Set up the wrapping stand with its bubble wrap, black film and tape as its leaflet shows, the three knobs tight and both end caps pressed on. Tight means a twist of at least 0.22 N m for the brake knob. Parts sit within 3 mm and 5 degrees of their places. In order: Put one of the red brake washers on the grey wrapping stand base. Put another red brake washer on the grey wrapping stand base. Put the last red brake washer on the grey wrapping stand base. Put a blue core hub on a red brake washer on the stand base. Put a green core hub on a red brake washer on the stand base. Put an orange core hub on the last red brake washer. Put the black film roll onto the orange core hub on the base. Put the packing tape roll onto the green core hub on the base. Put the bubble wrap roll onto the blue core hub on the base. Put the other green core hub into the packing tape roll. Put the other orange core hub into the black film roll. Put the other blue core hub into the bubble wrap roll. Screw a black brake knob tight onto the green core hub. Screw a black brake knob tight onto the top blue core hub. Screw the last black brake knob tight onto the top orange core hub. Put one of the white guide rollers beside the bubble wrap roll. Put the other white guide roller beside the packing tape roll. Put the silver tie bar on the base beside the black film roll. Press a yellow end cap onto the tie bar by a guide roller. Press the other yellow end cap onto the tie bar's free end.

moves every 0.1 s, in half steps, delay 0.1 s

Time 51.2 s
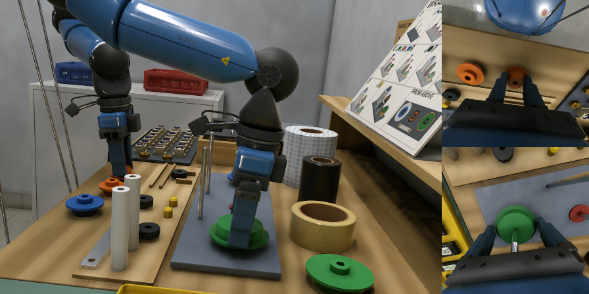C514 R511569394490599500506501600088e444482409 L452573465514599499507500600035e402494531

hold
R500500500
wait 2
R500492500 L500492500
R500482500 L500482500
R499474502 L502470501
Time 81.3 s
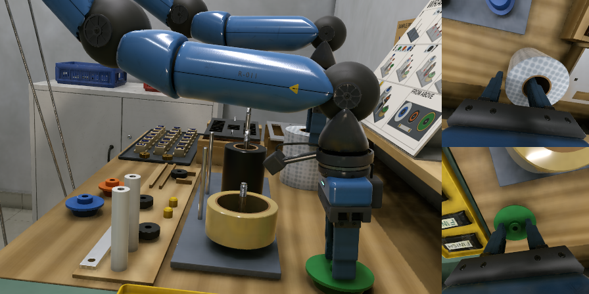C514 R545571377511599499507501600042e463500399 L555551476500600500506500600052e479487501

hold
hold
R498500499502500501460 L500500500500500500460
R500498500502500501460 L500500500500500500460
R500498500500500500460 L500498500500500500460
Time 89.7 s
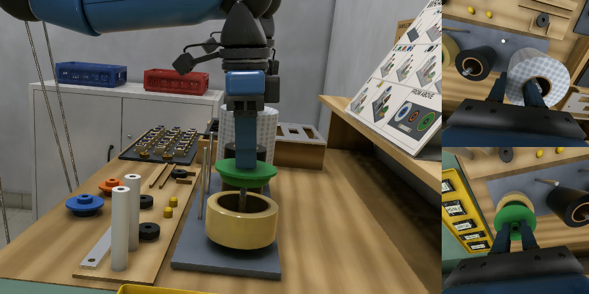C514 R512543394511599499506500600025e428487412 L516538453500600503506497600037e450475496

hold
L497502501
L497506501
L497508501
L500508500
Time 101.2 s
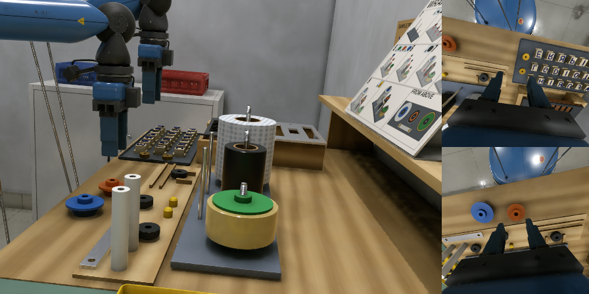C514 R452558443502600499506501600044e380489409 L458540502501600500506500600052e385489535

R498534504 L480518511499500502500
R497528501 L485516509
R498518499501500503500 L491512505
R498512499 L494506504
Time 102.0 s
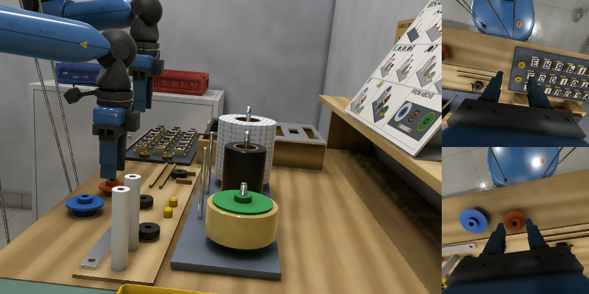C514 R452567443500600500506500600044e382490410 L454544505500600500507500600052e381487536

hold
R500504500
R500510500
R500512500
R500514500
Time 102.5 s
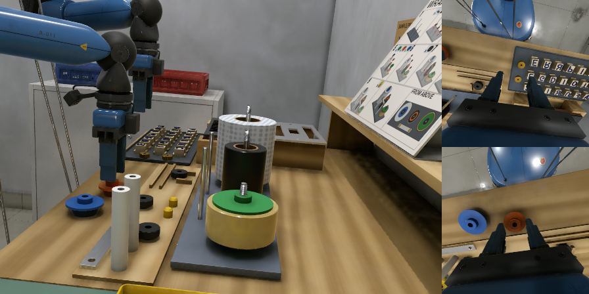C514 R452568443500600500506500600044e382490410 L454544505500600500507500600052e381487536

R499514497
R501512498
R500510500
R500506500
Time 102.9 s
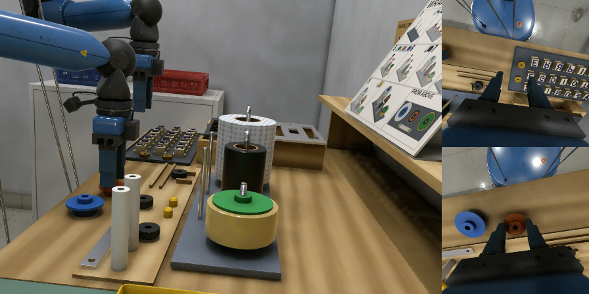C514 R452571443500600500507500600044e383490410 L454544505500600500507500600052e381487536

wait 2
R500500500500500500460
R500500500500500500460
R500500500500500500460
R500500500500500500460
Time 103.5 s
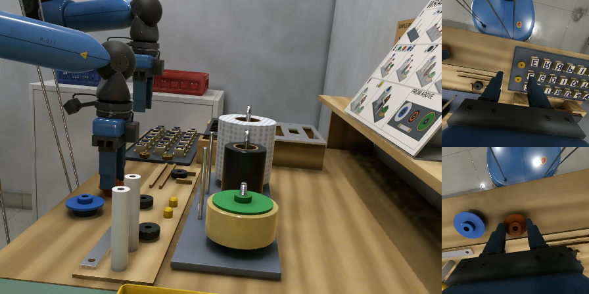C514 R452572443500600500507500600033e383490410 L454544505500600500507500600052e381487536

hold
hold
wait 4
R500492500
R500482500
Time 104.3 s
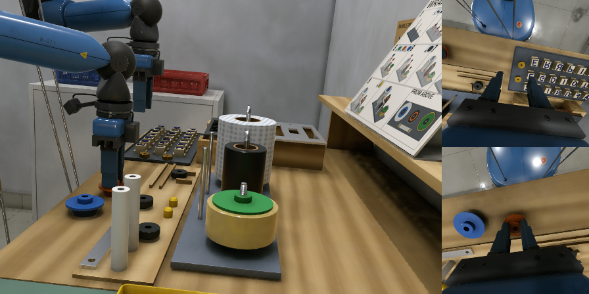C514 R452572443500600500507500600025e383490410 L454544505500600500507500600052e381487536

R502472501
R504462500
R504450500
R507440499
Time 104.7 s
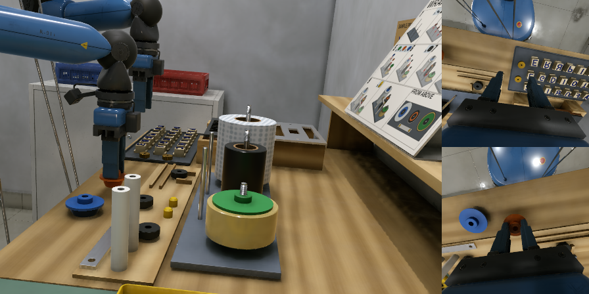C514 R452564443500600500506500600025e381489410 L454544505500600500507500600052e381487536

R512434497
R517432496
R522426494
R527422492
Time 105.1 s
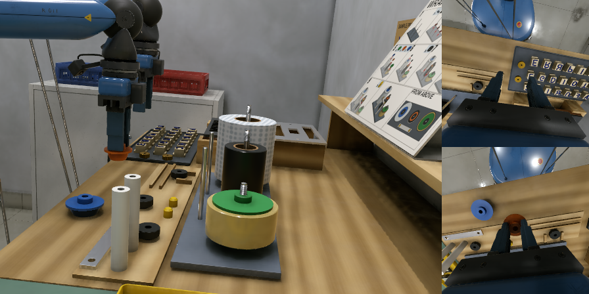C514 R455549442500600500507500600025e383490411 L454544505500600500507500600052e381487536

R539426491
R549432486
R563444481
R570460478
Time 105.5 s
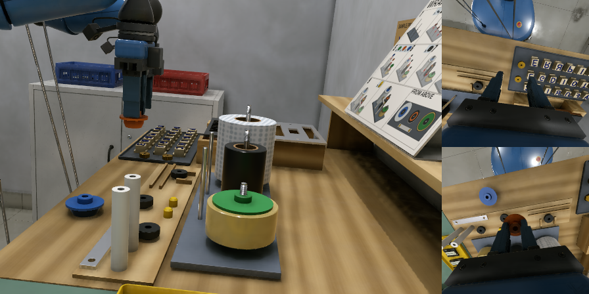C514 R465533440500600500506500600025e393491416 L454544505500600500507500600052e381487536

R575472478
R577476479
R577480479
R574482480
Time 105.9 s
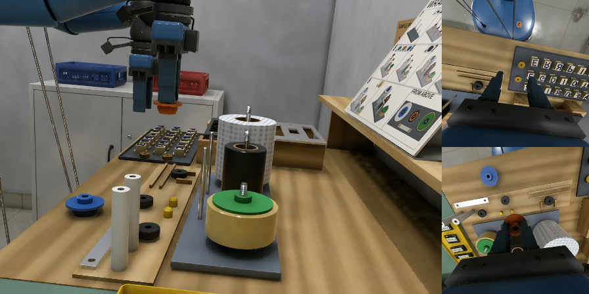C514 R482527435500600500506500600025e409491420 L454544505500600500507500600052e381487536

R571488482
R570492484
R566496487
R559498489
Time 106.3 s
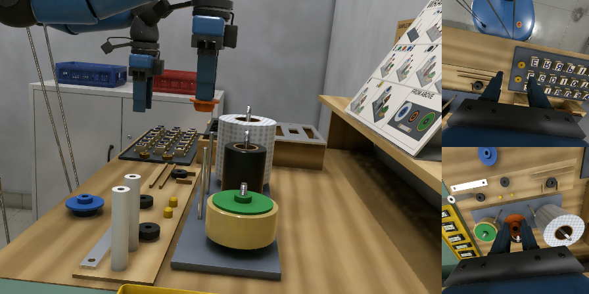C514 R498525431499600500507500600025e424488421 L454544505500600500507500600052e381487536

R551502492
R544504493
R537510494
R530516496
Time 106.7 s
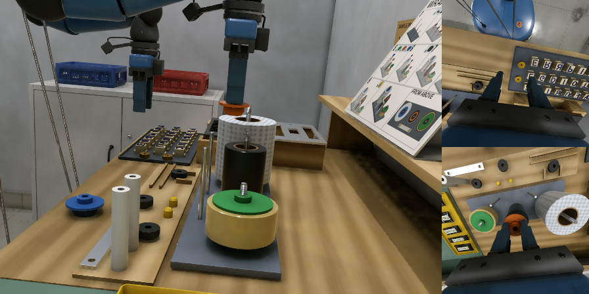C514 R509526429500600500507500600025e433485421 L454544505500600500507500600052e381487536

R522516499
R515514500
R508512501
R502510501
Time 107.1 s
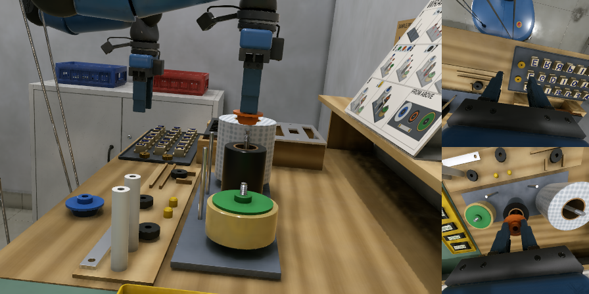C514 R514529429500600500507500600025e436484421 L454544505500600500507500600052e381487536

hold
hold
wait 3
R500500500
R501502503
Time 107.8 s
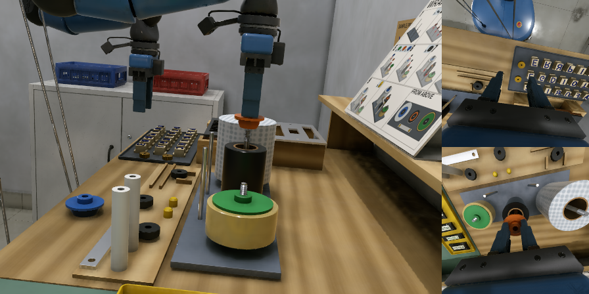C514 R514530429500600500507500600025e435484421 L454544505500600500507500600052e381487536

hold
R499502502
R497504501
R498506499
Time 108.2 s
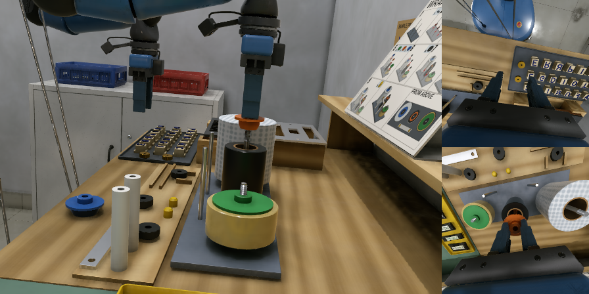C514 R514531429500600500507500600025e435484421 L454544505500600500507500600052e381487536

R500504500
R500504500
R500506500
R500508500
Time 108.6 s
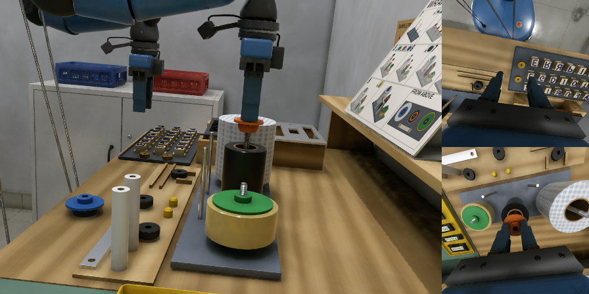C514 R514533429500600500506500600025e435484421 L454544505500600500507500600052e381487536

R500510500
R501510498
R501510498
R500508500
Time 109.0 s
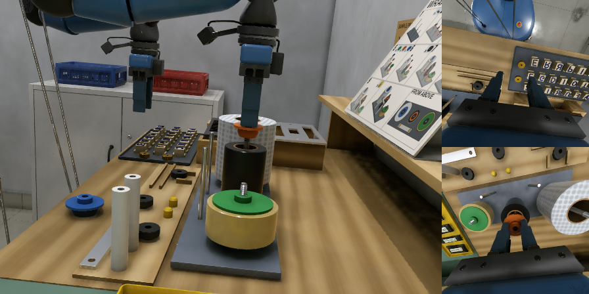C514 R514535429500600500507500600025e435484421 L454544505500600500507500600052e381487536

R500508500
R500510500
R500510500
R499510502
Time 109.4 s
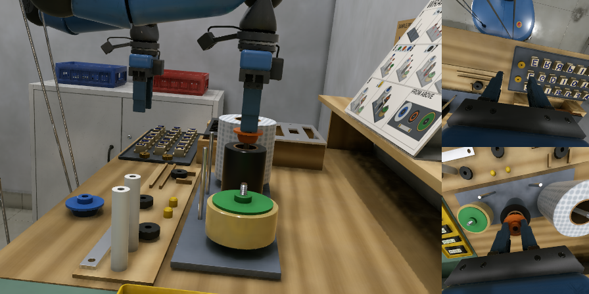C514 R514537429500600500507500600025e435484421 L454544505500600500507500600052e381487536

R499510502
R500510500
R500510500
R500510500
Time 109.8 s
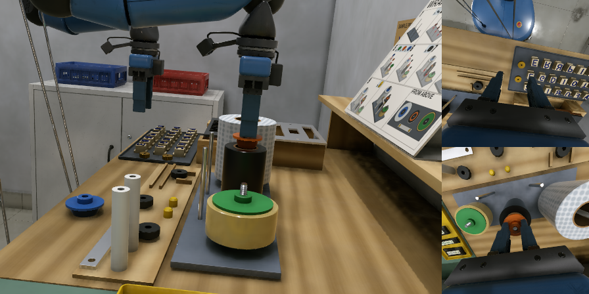C514 R514540429500600500506500600025e435484421 L454544505500600500507500600052e381487536

R500510500
R500508500
R499508502
R499508502
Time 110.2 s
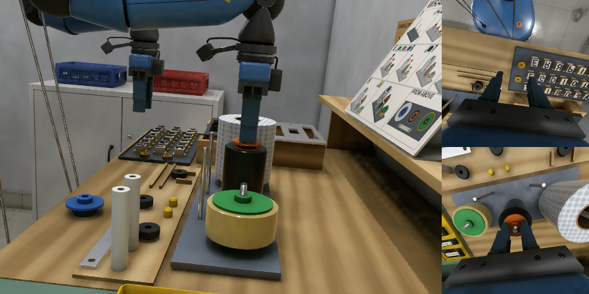C514 R514542429500600500507500600025e435484421 L454544505500600500507500600052e381487536

R500506500
R500504500
R500504500
hold
